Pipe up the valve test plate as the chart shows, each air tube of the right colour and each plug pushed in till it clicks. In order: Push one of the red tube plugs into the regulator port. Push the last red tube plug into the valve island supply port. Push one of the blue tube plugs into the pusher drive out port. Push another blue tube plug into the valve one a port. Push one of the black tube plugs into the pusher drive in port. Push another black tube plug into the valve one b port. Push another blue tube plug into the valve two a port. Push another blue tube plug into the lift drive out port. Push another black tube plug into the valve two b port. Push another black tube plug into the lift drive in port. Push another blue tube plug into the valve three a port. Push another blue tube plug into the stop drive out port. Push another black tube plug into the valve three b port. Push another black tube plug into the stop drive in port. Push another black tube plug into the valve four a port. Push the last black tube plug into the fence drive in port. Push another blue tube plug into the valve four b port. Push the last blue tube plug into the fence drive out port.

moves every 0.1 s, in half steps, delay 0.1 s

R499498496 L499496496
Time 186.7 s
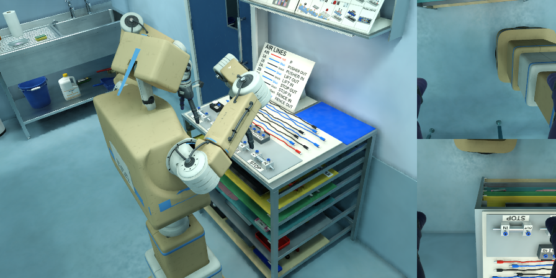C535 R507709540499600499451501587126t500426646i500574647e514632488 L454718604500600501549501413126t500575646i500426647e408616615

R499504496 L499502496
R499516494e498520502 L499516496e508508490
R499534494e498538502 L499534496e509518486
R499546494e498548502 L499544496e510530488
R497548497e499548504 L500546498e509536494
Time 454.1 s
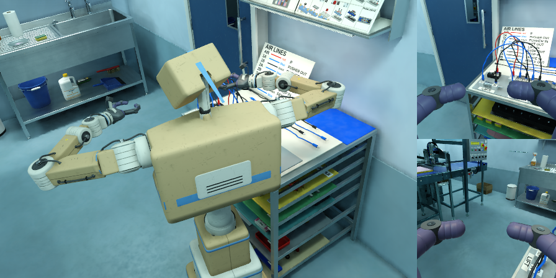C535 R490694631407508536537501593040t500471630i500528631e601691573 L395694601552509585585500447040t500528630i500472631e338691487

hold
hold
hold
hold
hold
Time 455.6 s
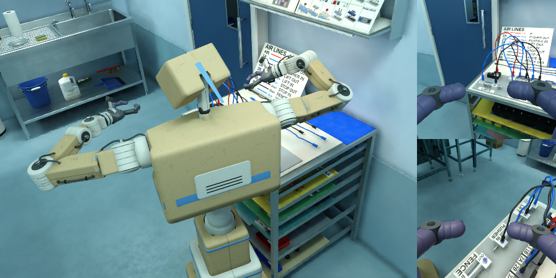C535 R522699630413543525528500596040t500471630i500528631e605690567 L395694601553508585585500447040t500528630i500472631e338691487

R590518492494490481500e501464506
R560512493497494486500e497476505
R544510494500496490500e496488509
R539510493498496490500e494486510
R538510494498496490500e497478507
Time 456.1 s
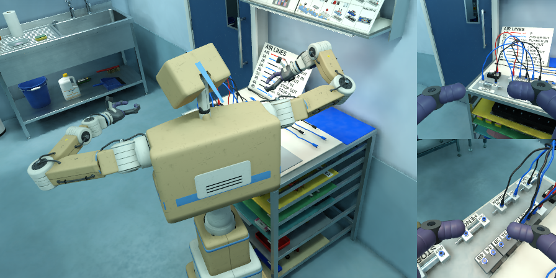C535 R542705629418555517521501598040t500471630i500528631e606682566 L395694601552509585585500447040t500528630i500472631e338691487

R538510496498496490500e497472505
R540514495498498490500e498472502
R542516497500500490500e498474500
R542516497500498490500e498472500
R542516497498498490500e495468503
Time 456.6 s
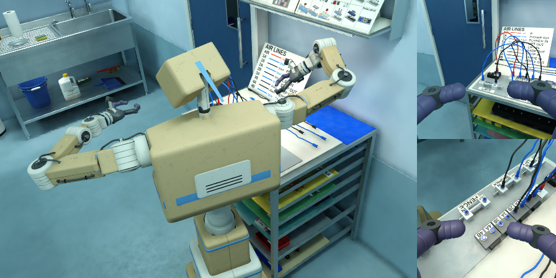C535 R554709628422562514518501598040t500471630i500528631e607675566 L395694601552509585585500447040t500528630i500472631e338690487

R547516498498500490500e494464501
R565528498497504484500e494464501
R589544496495508479500e491464504
R607556494494514475500e493476504
R611564492494520473500
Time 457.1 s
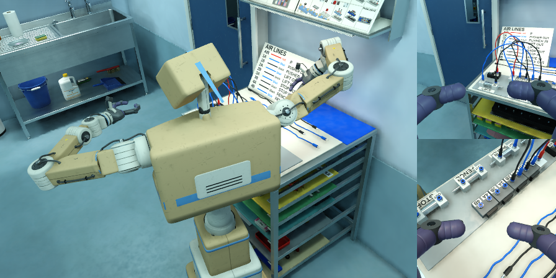C535 R572718628431571514521501598040t500471630i500528631e605667566 L395694601552509585585500447040t500528630i500472631e338691487

R604568489491530471500
R594566489487540470500
R580562490485544471500
R570562492486548472500
R562566494484550473500
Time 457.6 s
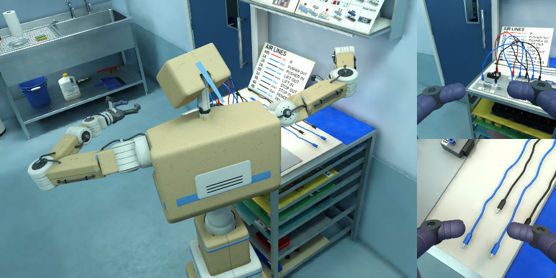C535 R596735627454586523547502588040t500471630i500528631e608672562 L395694601553509585585500447040t500528630i500472631e338691487

R558572495479548472500
R551584497475544471500
R539592499473538471500e471494554
R520596500479528478500e469514554
R504596499487514489500e475532543
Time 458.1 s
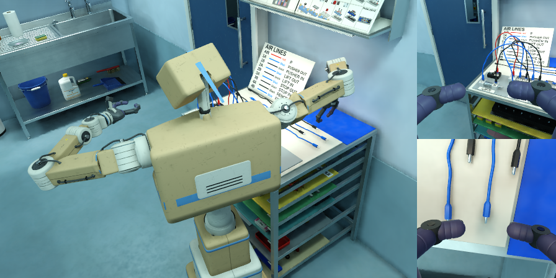C535 R612759626487598515580501560040t500471630i500528631e607674565 L395694601552509585585500447040t500528630i500472631e338691487

R499576496e484536522
R499552494
R499530494502502500500
hold
R497498497
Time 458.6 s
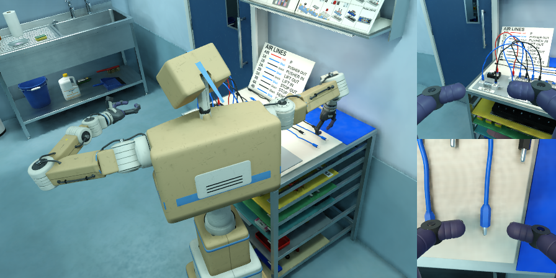C535 R612775626491599512583501556040t500471630i500528631e603681571 L395694601552509585585500447040t500528630i500472631e338691487

hold
R499498496t500507500i500496500
R497512497t500508500i500495500
R495530497i500495500
R495534497i500495500
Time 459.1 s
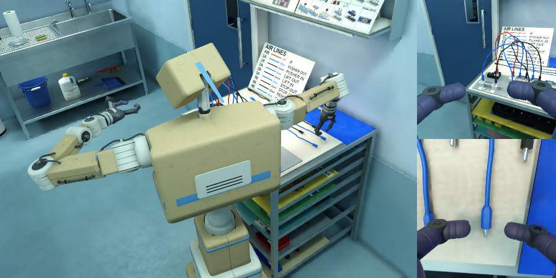C535 R612777626491599512583501556030t500477630i500524631e603682571 L395694601552509585585500447040t500528630i500472631e338691487

R497528497i500496500
R497522497t500501500
R500518498t500499499i500497499
R500512498t500501500i500499500e495520505
R500506498t500501499i500497499
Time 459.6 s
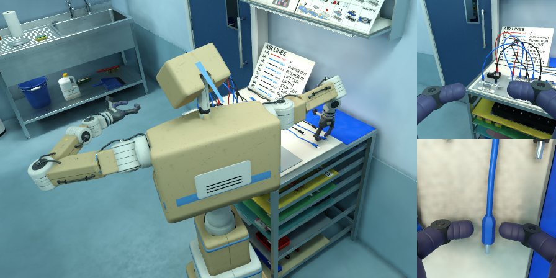C535 R611785626491599512583501556024t500479630i500519630e601685573 L395694601552509585585500447040t500528630i500472631e338691487

R501502496t500501500i500500501
R500498498
hold
Rt500504500i500495500
hold
Rt500504500i500495500
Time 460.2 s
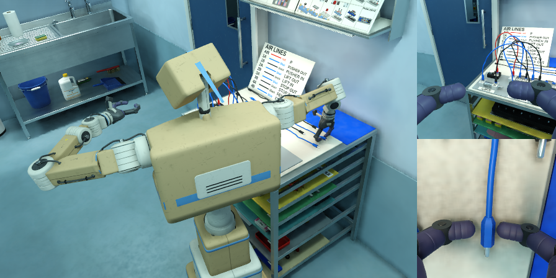C535 R612786626491599512583501556021t500481630i500518630e601687573 L395694601552509585585500447040t500528630i500472631e338691487

Rt500503500i500495500
Rt500503500i500496500
Rt500503500i500500501
Rt500501499i500496498
Rt500504497i500491495
Rt500507495i500485491
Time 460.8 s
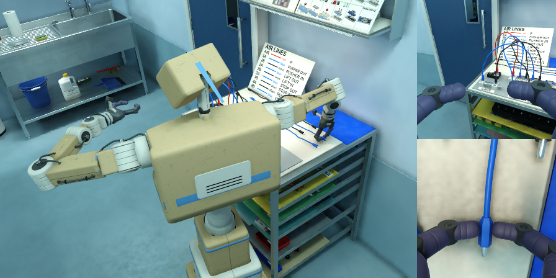C535 R611786626491599512583501556010t500486630i500513631e601687573 L395694601552509585585500447040t500528630i500472631e338691487

Ri500487492
Rt500509496i500487493
Rt500507497i500490495
Ri500489495
Rt500507496i500488494
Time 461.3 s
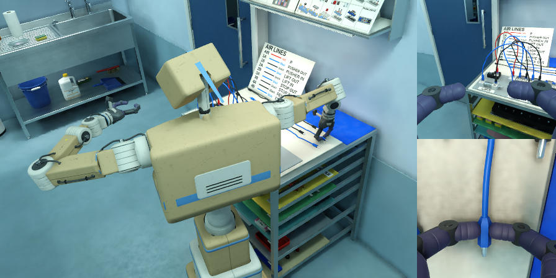C535 R611786626491599512583501556007t500487629i500510629e601687573 L395694601552509585585500447040t500528630i500472631e338691487

Rt500508496i500487493
Rt500509495i500486492
Rt500510495i500485492
Re498516500
Ri500484491
Rt500511494i500483490e496516501
hold
Rt500512493i500482489e496516501
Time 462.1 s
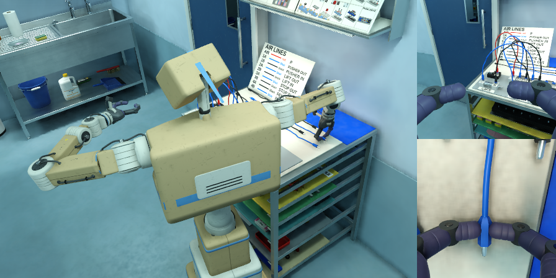C535 R611786626491599512583501556006t500487629i500510630e601690573 L395694601552509585585500447040t500528630i500472631e338691487

R499494496
R497486497
R496468499
R498446500
R495422505502500502500
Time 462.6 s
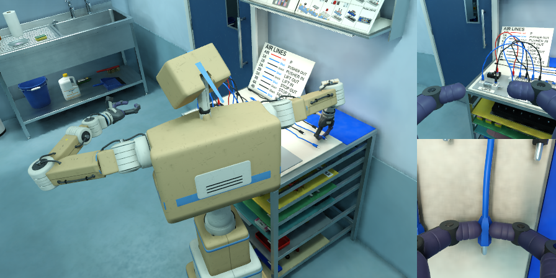C535 R611783626491599512583501556006t500487630i500510630e602690572 L395694601552509585585500447040t500528630i500472631e338691487

R489394513507502505500
R478382519514502509500
R469380525522500516500
R455390529525494521500
R439398530528486523500
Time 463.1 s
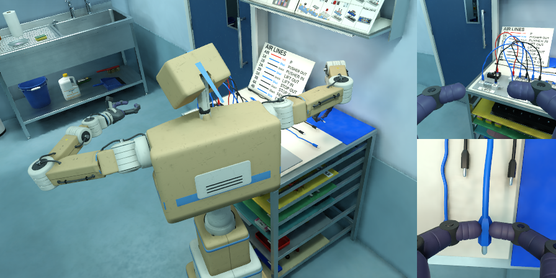C535 R608759631487597520583500556006t500487630i500510630e607681565 L395694601553509585585500447040t500528630i500472631e338691487

R425404531528478523500
R416410529528470524500
R406420529527466527500
R397432527525464529500
R389444527523468532500
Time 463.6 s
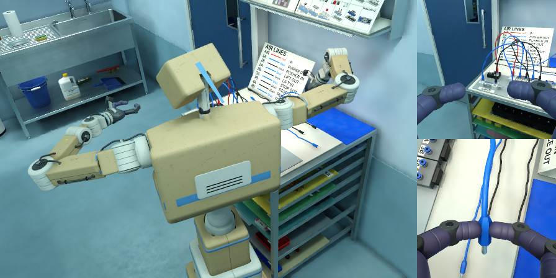C535 R587732640459583539569500572006t500487630i500510630e609678561 L395694601552509585585500447040t500528630i500472631e338691487

R383456526523476530500i500481487
R381464527521488528500
R380476523519500529500
R395484515516508527500
R432490507512508518500
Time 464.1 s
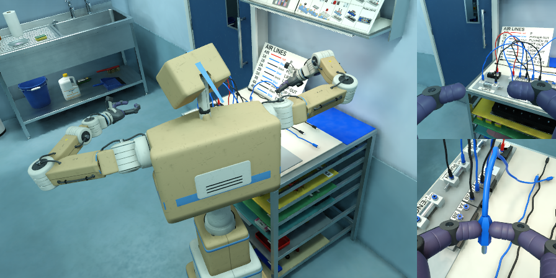C535 R555721649434561544556500583006t500487630i500510630e609680562 L395694601552509585585500447040t500528630i500472631e338691487

R464494504508508510500
R476498503506508509500
R476498501506506507500
R476496501506506507500
R476498503505506505500
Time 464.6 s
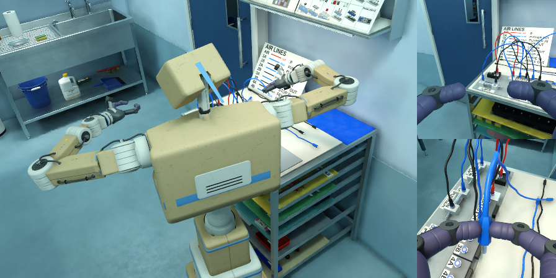C535 R543719651432551553561500579006t500487630i500510631e610680560 L395694601552509585585500447040t500528630i500472631e338691487

R476498503503506505500
R476496501503506505500
R474496502505506505500
R474496502505506505500e495522507 Le501502504
R471496500506508507500e494538508 Le501500504
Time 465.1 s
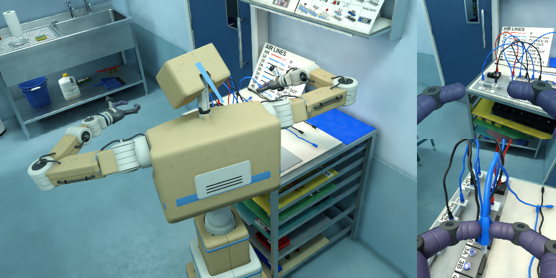C535 R536719653433546558566500575006t500487630i500510631e609681561 L395694601552509585585500447040t500528630i500472631e338691487

R478500501506512507500e494552501
R484500502508514506500e495550497
R488500501507512505500
R484498500505512505500
R480498500505512505500
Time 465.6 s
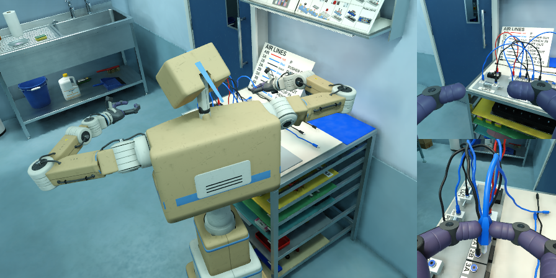C535 R531719654436540566572500570006t500487630i500510631e608690561 L395694601552509585585500447040t500528630i500472631e338691487

R480498500505510505500e489536507
R480500500505510505500e487538507
R476510501510518508500
R473526500519534510500
R477552497519544512500
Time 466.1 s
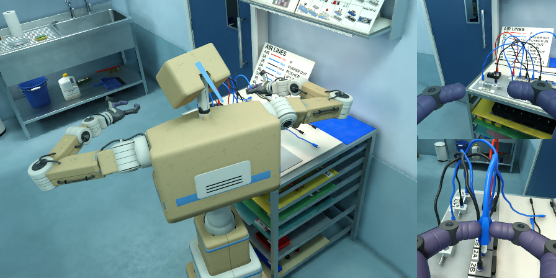C535 R525720656443532576580501560006t500487630i500510631e605699562 L395694601552509585585500447040t500528630i500472631e338691487

R489580496514546507500
R497604497507542503500e416640462
R501618494502534502500e411618460
R499614494502524500500e423586466
R497598497502514498500
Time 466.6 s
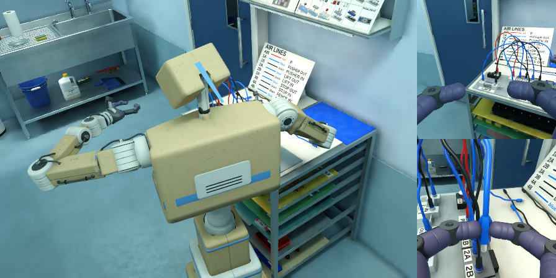C535 R523742656472522594596501528006t500487630i500510631e589731555 L395694601552509585585500447040t500528630i500472631e338691487

R498580498502508500500
R500562498
R502538498
R502516498
hold
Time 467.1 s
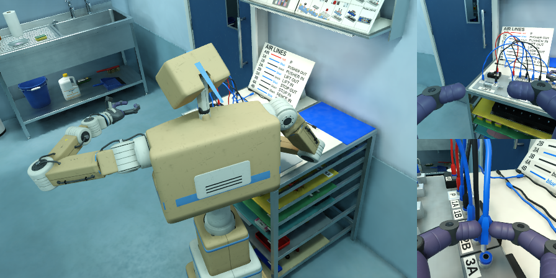C535 R522762656479521595598501521006t500487630i500510631e578740550 L395694601552509585585500447040t500528630i500472631e338691487

hold
hold
R502502502
R505506503
R505504503
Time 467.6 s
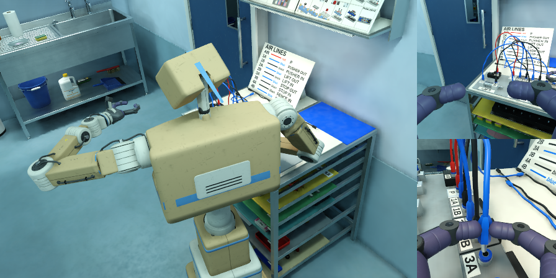C535 R523764657479521595598501521006t500487630i500510631e578740550 L395694601552509585585500447040t500528630i500472631e338691487

R502502502
hold
R502498500
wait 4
Rt500511493i500481485
R503498497
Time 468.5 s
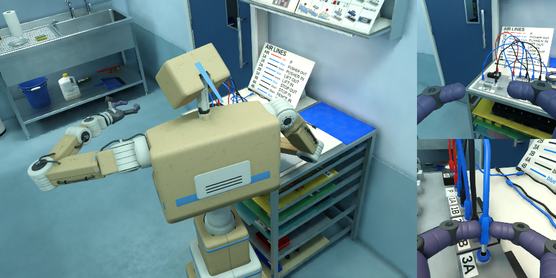C535 R523764657479521595598501521006t500487630i500510631e578740550 L395694601552509585585500447040t500528630i500472631e338691487

hold
hold
hold
R500500498
R500504498
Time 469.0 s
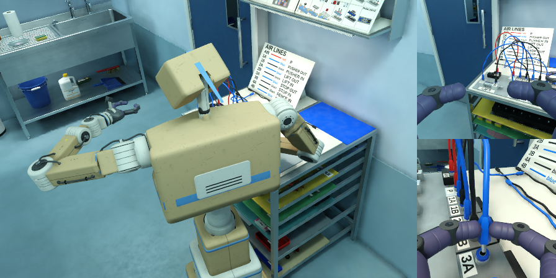C535 R523764657479521595598501521006t500487630i500510631e578740550 L395694601552509585585500447040t500528630i500472631e338691487

R498510502
R499512504
R500510502
R501506496
R504508489
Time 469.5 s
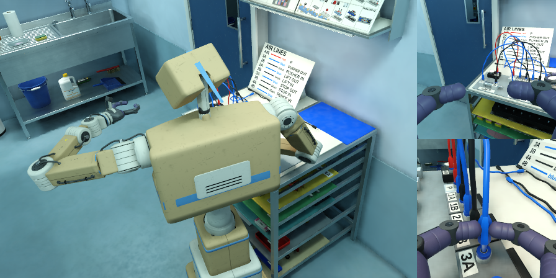C535 R523767658479521596598501521006t500487630i500510630e576741550 L395694601552509585585500447040t500528630i500472631e338691487

R505510487
R505512487498500498500
R503512487
hold
hold
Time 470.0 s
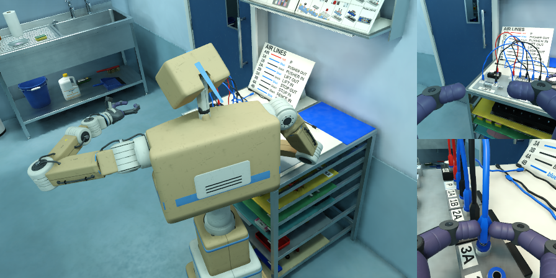C535 R523768657479521596598501521006t500487630i500509630e577741549 L395694601552508585585500447040t500528630i500472631e338691487

R503506493
hold
hold
R502504491t500513491i500480485
R502506491
R500510492
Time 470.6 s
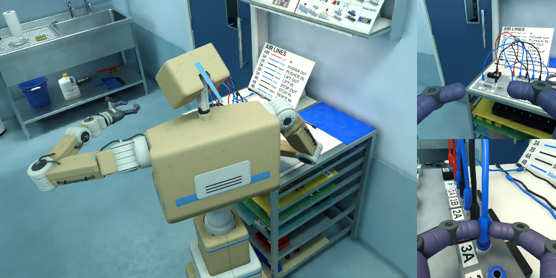C535 R523768656479521596598501521006t500487631i500509630e577741549 L394694601552509585585500447040t500528630i500472631e338691487

R500518492
R500524492
R500528492
hold
hold
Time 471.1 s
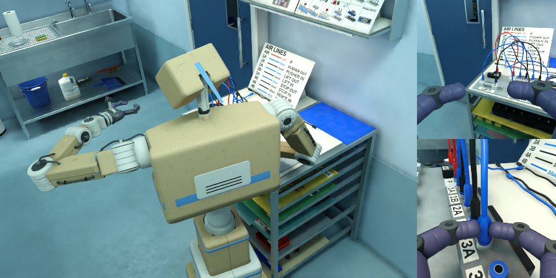C535 R523770656479520596598501521007t500487630i500510630e575742549 L394694601552508585585500447040t500528630i500472631e338691487

R502514491
hold
R502512491
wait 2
R503508493t500510493i500484490
R503504495t500508494i500488492
R503502495t500506496i500490494
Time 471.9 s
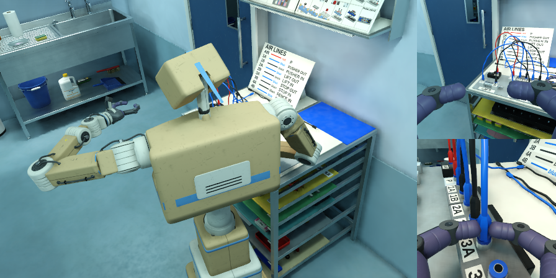C535 R523771656479521596598501521007t500487631i500510631e576742549 L394694601552508585585500447040t500528630i500472631e338691487

R503500495t500505496i500492495
Rt500504497i500494496
Ri500495497
Rt500503498i500496498
hold
Rt500502498i500497498
Rt500501499i500499499
Rt500499500i500501500
R502498498t500497500i500503500
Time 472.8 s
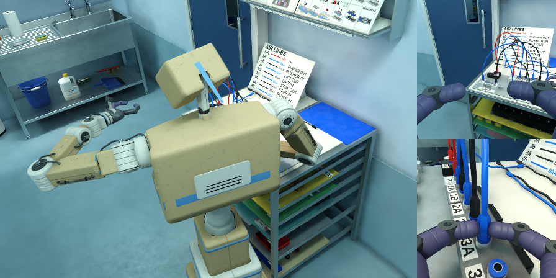C535 R523771656479522595598500521008t500485630i500510631e576742548 L395694601552509585585500447040t500528630i500472631e338691487

Rt500495500i500505500
Rt500493500i500509500
Rt500496500i500508500
hold
hold
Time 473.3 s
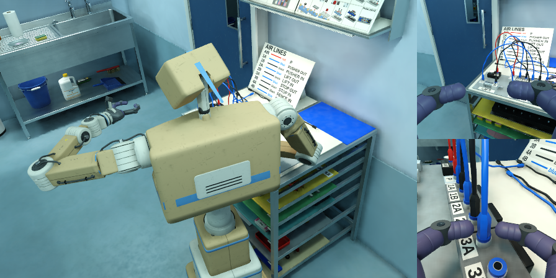C535 R523771656479522595598500521020t500479630i500516631e576742548 L395694601552509585585500447040t500528630i500472631e338691487

Rt500501500
hold
R502494491
R504488483e514494497
R507476468
R509460459t500494500i500506500
